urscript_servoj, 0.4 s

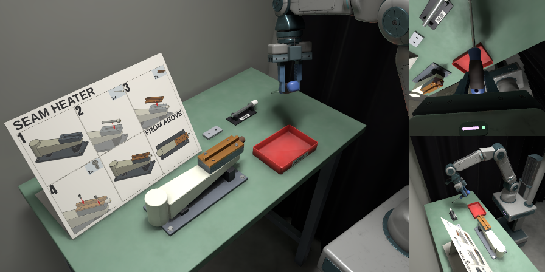R joints -9 25 -14 87 15 93 17, 507 29 166, -39 20 -90, -43 -91 -1, 33. Torso joints 430. Camera -62 712 730, 62 -43 -66, -57 -82 -1
servoj([-0.1496, 0.4427, -0.2477, 1.5108, 0.2629, 1.6265, 0.2963])
rq_move(180)
set_torso([0.430])

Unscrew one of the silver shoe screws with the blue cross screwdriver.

servoj([-0.1413, 0.4023, -0.2282, 1.6185, 0.6081, 1.8347, 0.6081])
rq_move(194)
